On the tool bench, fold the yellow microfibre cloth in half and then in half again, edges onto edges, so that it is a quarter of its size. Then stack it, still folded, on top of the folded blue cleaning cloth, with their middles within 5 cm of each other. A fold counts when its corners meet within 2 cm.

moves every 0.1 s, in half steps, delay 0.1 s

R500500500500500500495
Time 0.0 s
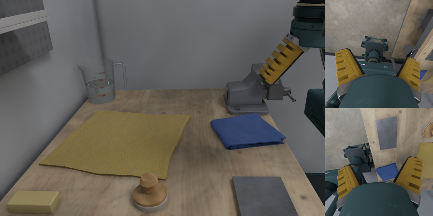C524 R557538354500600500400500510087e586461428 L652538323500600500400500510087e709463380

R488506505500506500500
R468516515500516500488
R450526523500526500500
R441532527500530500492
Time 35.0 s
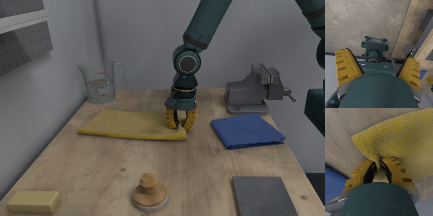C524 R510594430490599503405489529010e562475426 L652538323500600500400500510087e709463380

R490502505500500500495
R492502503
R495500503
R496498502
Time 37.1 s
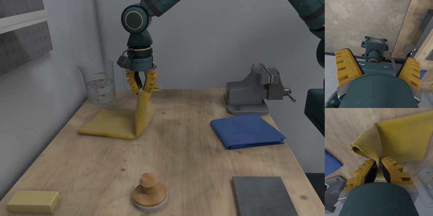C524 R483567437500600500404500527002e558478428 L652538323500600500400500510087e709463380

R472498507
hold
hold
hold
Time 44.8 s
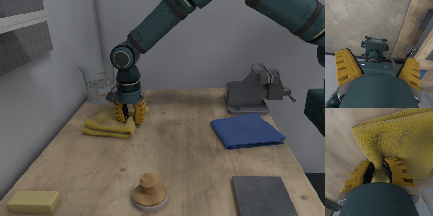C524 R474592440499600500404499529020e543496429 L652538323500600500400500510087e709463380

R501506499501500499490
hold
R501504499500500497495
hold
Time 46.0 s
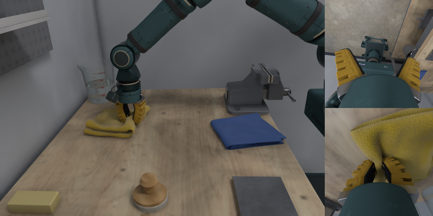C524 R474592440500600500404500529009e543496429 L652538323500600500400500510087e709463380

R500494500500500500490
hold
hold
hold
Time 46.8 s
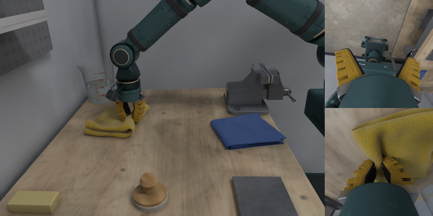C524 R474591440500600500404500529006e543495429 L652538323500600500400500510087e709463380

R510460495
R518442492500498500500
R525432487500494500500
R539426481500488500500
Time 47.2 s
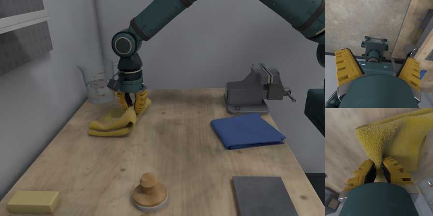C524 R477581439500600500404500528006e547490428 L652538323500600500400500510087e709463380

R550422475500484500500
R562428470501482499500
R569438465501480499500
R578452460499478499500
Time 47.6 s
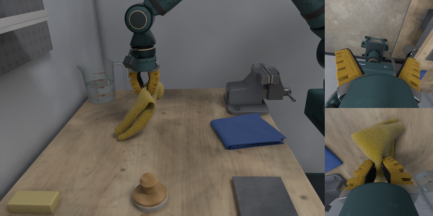C524 R488565433499600500401499516006e560477428 L652538323500600500400500510087e709463380

R585466458499478499500
R587474457501478499500
R587480457501478499500
R578488460500480497500
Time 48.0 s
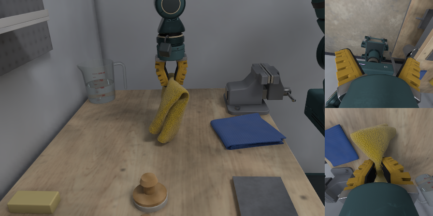C524 R507558424499600500400499500005e577465430 L652538323500600500400500510087e709463380

R569492465499484499500
R556496470500486500500
R543498479501490499500
R523500489
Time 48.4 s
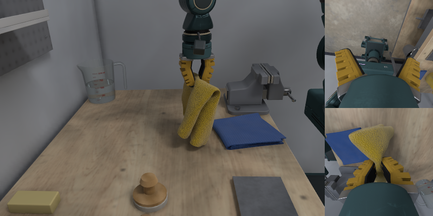C524 R521556417499600500401499488005e589460433 L652538323500600500400500510087e709463380

R505500497499498499500
hold
R500500500
hold
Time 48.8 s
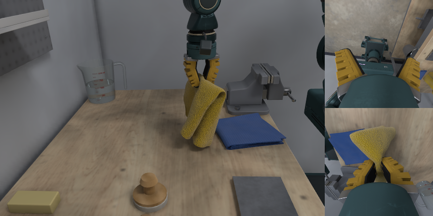C524 R523556416500600500401500487005e590459433 L652538323500600500400500510087e709463380

hold
hold
hold
hold
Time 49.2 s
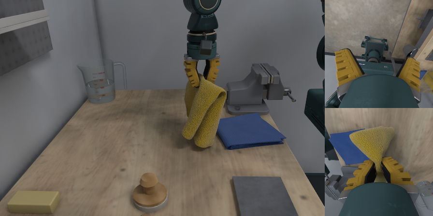C524 R523556416500600500401500487005e590459433 L652538323500600500400500510087e709463380

hold
hold
hold
hold
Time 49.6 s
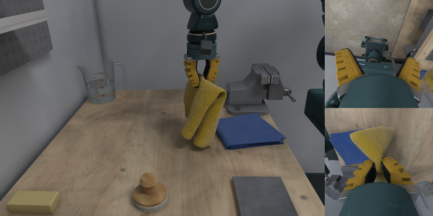C524 R523556416500600500401500487005e590459433 L652538323500600500400500510087e709463380

hold
hold
hold
hold
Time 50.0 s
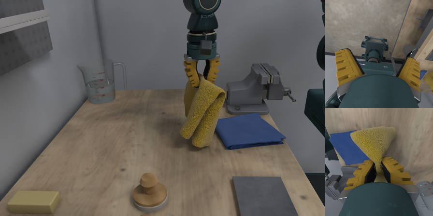C524 R523556416500600500401500487005e590459433 L652538323500600500400500510087e709463380

hold
hold
hold
hold
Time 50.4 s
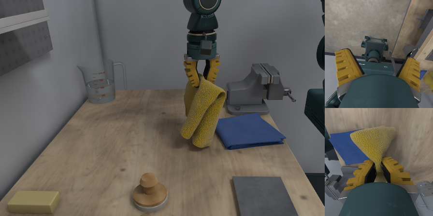C524 R523556416500600500401500487005e590459433 L652538323500600500400500510087e709463380

hold
hold
hold
hold
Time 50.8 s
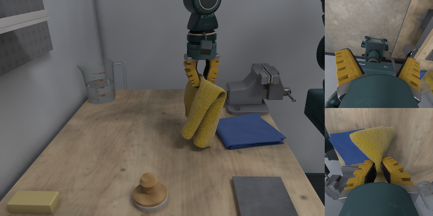C524 R523556416500600500401500487005e590459433 L652538323500600500400500510087e709463380

hold
hold
hold
hold
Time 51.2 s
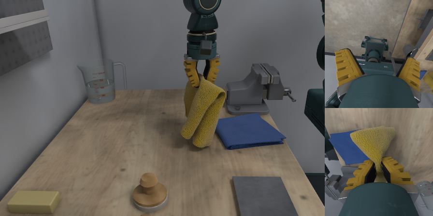C524 R523556416500600500401500487005e590459433 L652538323500600500400500510087e709463380

hold
hold
hold
hold
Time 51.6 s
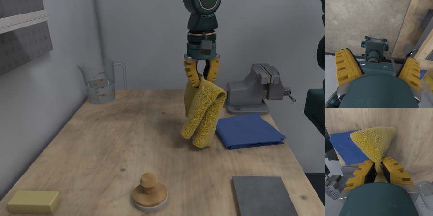C524 R523556416500600500401500487005e590459433 L652538323500600500400500510087e709463380

R519510503
R540522506
R558524507
R573524509
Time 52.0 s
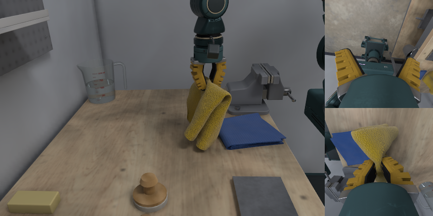C524 R529559417500600500401500487005e592459434 L652538323500600500400500510087e709463380

R581526511
R584530511
R579538511503500494500
R571546510504500487500
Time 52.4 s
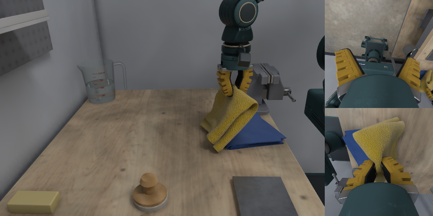C524 R547566419500600500401500487005e602457437 L652538323500600500400500510087e709463380

R557550508506498478500
R548552506507498471500
R541550505508500470500
R534544504507500474500
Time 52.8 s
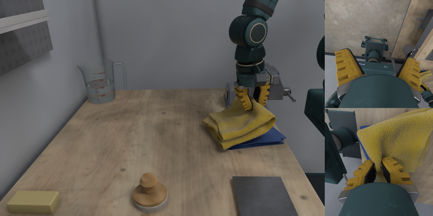C524 R559577421518598505402518487005e596458435 L652538323500600500400500510087e709463380

R527536503505500480500
R519526503503500484524
R510514501
hold
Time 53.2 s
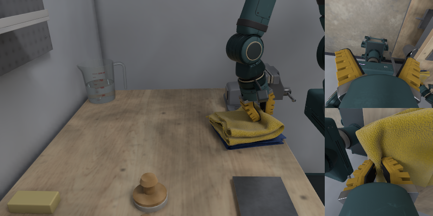C524 R564584421531595508406532489005e584462431 L652538323500600500400500510087e709463380

hold
hold
R499500501500500500497
R500498500500500500523
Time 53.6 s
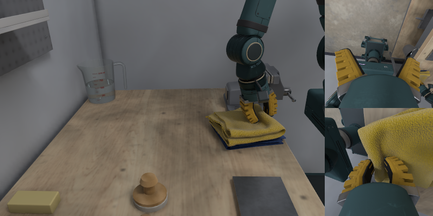C524 R565584421531595508406532488025e583462431 L652538323500600500400500510087e709463380

R500490500
R500484500
R500488500
hold
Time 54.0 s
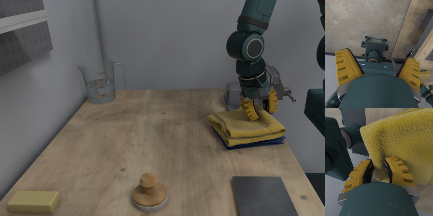C524 R565582421531595508406532488033e586461432 L652538323500600500400500510087e709463380

hold
hold
hold
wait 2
R500474500500500500505
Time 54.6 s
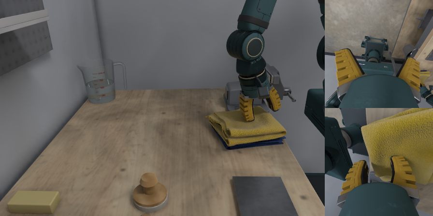C524 R565582421531595508406532488050e586461432 L652538323500600500400500510087e709463380

R499446501500500500516
R495428506498500509500e586476523
R487420512494500519527e606478525
R470420527494500524500
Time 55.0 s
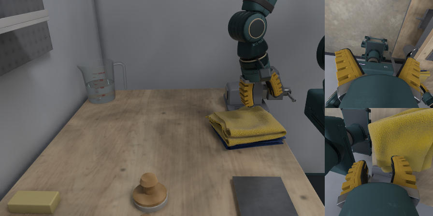C524 R564569422526596507405527488060e598457436 L652538323500600500400500510087e709463380

R456426544494500527512
R448442550493500526500
R449456548494500522503
R456470541497500516500
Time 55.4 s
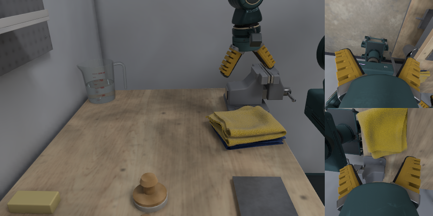C524 R554555431507600501401508487086e617455441 L652538323500600500400500510087e709463380

R466480532498500511500
R481492518499500507500
hold
R500500500
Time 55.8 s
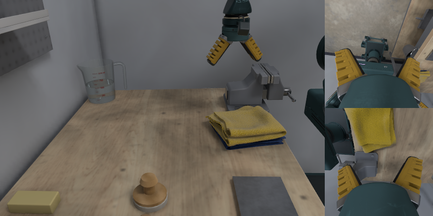C524 R548551437500600500401500487087e618456443 L652538323500600500400500510087e709463380

hold
R497500500500498500500
R479506500499486499500
R457512500494472497500
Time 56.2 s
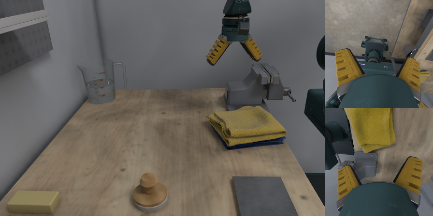C524 R548551437500600500401500485087e618456443 L652538323500600500400500510087e709463380

R448514499493466496500
R448516499493466496500
R453518498493466496500
R454520497493466496500
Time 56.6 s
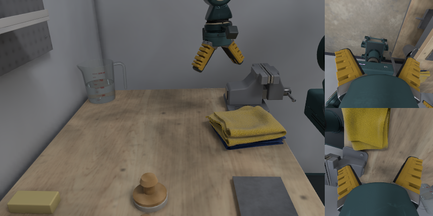C524 R536555437504600495408502460087e605457443 L652538323500600500400500510087e709463380

R453522498493466496500
R456524498491464498500
R460526497491464498500
R463526496493466496500
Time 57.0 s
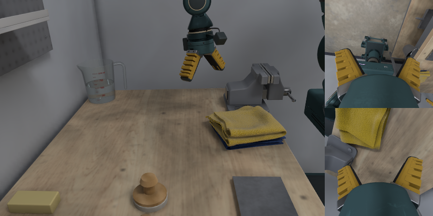C524 R526560436509599490423501437087e591460439 L652538323500600500400500510087e709463380

R463528496494466495500
R464532495493464493500
R467534495494466492500
R469536496497468492500
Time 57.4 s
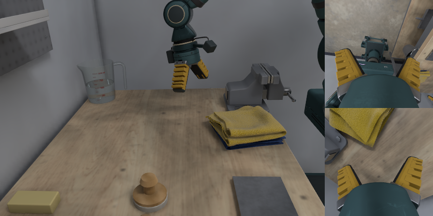C524 R518566435517598489442501418087e577465430 L652538323500600500400500510087e709463380

R474534496497472495500
R479530497497476495500e461528487
R483526498497480495500e466524505
R486528498497480495500e469522523
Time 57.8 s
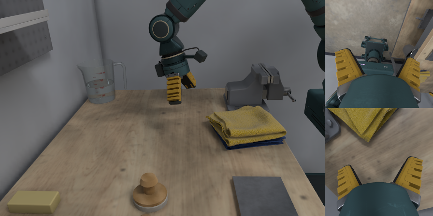C524 R513573434525596491460501408087e566472424 L652538323500600500400500510087e709463380

R484532497497478495500e469524534
R483534495498478493500e470528537
R483534495497478495500e470530537
R484536494497476495500e470532537
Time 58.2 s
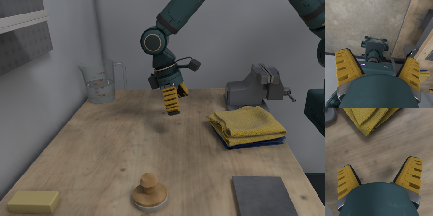C524 R509581434531595493476501403087e559478431 L652538323500600500400500510087e709463380

R488530495498480496500e473528530
R494516497
hold
hold
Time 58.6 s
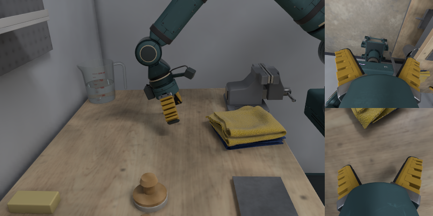C524 R507586433534594496487500401087e553483437 L652537323500600500400500510087e709463380

hold
R511480499500508506485
R525460499503516511462
R541448499505522515500
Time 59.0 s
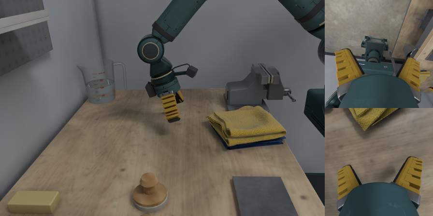C524 R509583433531595495483500401087e555481436 L652538323500600500400500510087e709463380

R548450497505526518460
R551460497504526520500
R556476497505526518460
R571492496508528518460
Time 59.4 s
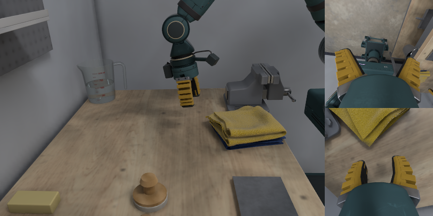C524 R519573432516599494464500407042e571468433 L652538323500600500400500510087e709463380

R583506494508528518461
R580520494508528515500
R566530495508524512500
R542542498505514507500
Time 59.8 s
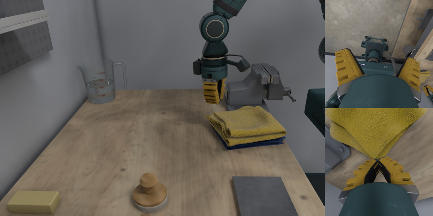C524 R536576431502600498445500416000e586461430 L652538323500600500400500510087e709463380

R520546499
R506540500500500500500
R500530500
R500514500
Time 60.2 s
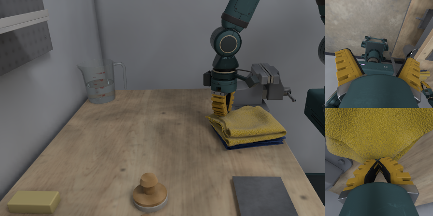C524 R541585431500600500442500419000e583462431 L652538323500600500400500510087e709463380

hold
hold
R496500496
R490500494
R488502492
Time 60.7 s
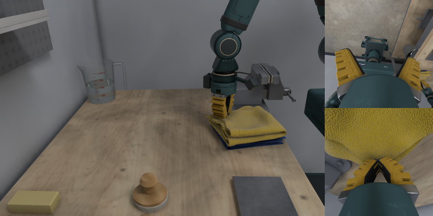C524 R540586431500600500442500419000e581463431 L652538323500600500400500510087e709463380

R487502491
R487500491
R488500495
R490500496
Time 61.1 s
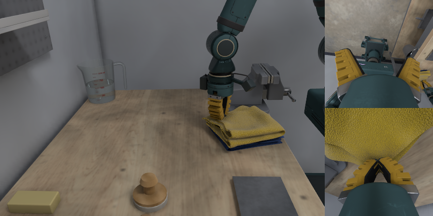C524 R538586429500600500442500419000e579464431 L652538323500600500400500510087e709463380

R493500496
hold
hold
hold
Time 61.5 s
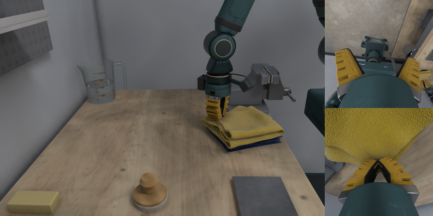C524 R536586428500600500442500419000e579464431 L652538323500600500400500510087e709463380

R500500500
R499498499
R497498497
R494500495
R494500492
R494500492
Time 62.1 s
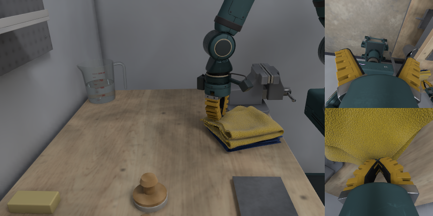C524 R536586427500600500442500419000e579464431 L652538323500600500400500510087e709463380

hold
hold
hold
R501484501500500500510
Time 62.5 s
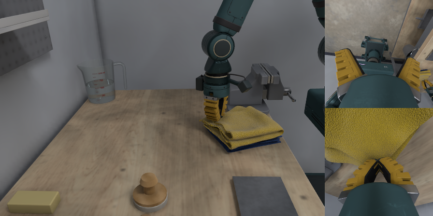C524 R535585426500600500442500419000e578464431 L652538323500600500400500510087e709463380

R504472504500502500515
R509478508496512504500
R513490512493524507523
R518498516492530509500
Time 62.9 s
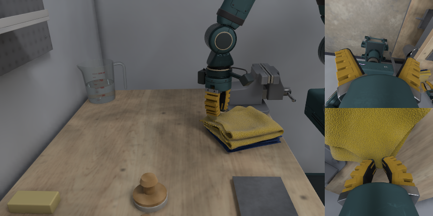C524 R536581428498600498437497423023e583462431 L652538323500600500400500510087e709463380

R521502516491530510506
R519502514491530510500
R518504513491530510500
R513516509493522507500
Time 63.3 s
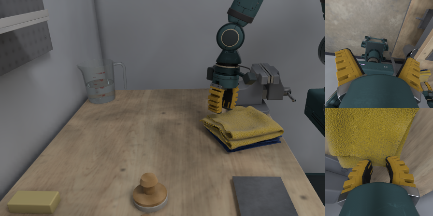C524 R540582431489599492421487440032e587460431 L652538323500600500400500510087e709463380

R507528507496512504500
R503530503
R501526501
R501514501
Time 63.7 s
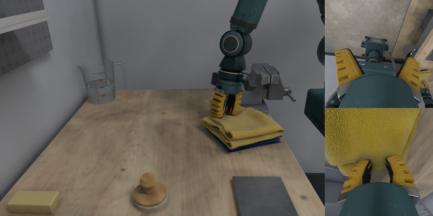C524 R542587432485598491417483447032e584462432 L652538323500600500400500510087e709463380

hold
hold
R497506497500500500500
hold
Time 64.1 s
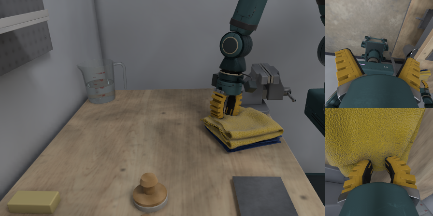C524 R542587433486599491417483447031e583462432 L652538323500600500400500510087e709463380

hold
hold
R497492497
R497480497500500500500
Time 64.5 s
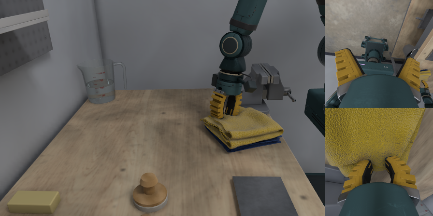C524 R542587433486599491417483447031e583462432 L652538323500600500400500510087e709463380

R496482502503500494500
R492486509508500488500
R489496512
R491508513
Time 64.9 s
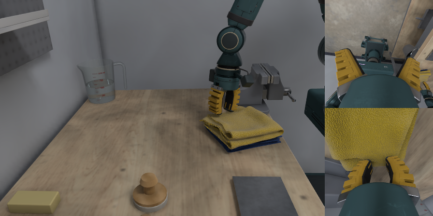C524 R541584434491599494416489447032e586461432 L652538323500600500400500510087e709463380

R495514509
R499518501
R500518500
R500514500
